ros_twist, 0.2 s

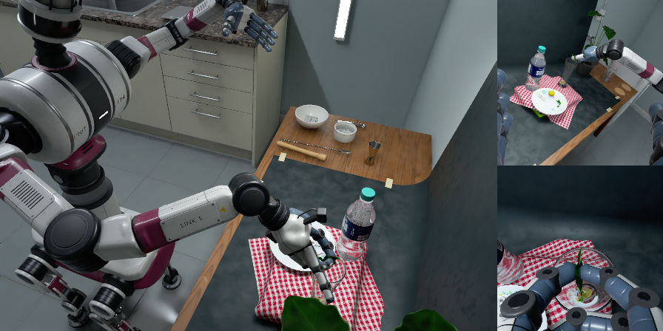R 853 -144 251, 75 10 -66, 13 -99 0, 0, tips 0 -11 147, 23 104 128, 0 6 144, -23 -22 97. L 483 358 484, 60 -78 -19, -71 -63 31, 126, tips 0 76 145, 23 -74 147, 0 -74 147, -23 -74 147. Camera 842 -612 900, -26 70 -67, 94 35 1

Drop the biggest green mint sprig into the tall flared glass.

right_twist: {linear: {x: 0.000, y: 0.000, z: 0.000}, angular: {x: 0.00, y: 0.00, z: 0.00}}
right_gripper: {position: 0.005}
right_thumb: {thumb_x: 0.000, thumb_y: -0.001, thumb_z: -0.009}
right_index: {index_x: 0.000, index_y: 0.000, index_z: 0.000}
right_middle: {middle_x: 0.000, middle_y: -0.005, middle_z: -0.009}
right_ring: {ring_x: 0.000, ring_y: 0.000, ring_z: 0.000}
left_twist: {linear: {x: 0.000, y: 0.000, z: 0.000}, angular: {x: 0.00, y: 0.00, z: 0.00}}
left_gripper: {position: 0.126}
left_thumb: {thumb_x: 0.000, thumb_y: 0.000, thumb_z: 0.000}
left_index: {index_x: 0.000, index_y: 0.000, index_z: 0.000}
left_middle: {middle_x: 0.000, middle_y: 0.000, middle_z: 0.000}
left_ring: {ring_x: 0.000, ring_y: 0.000, ring_z: 0.000}
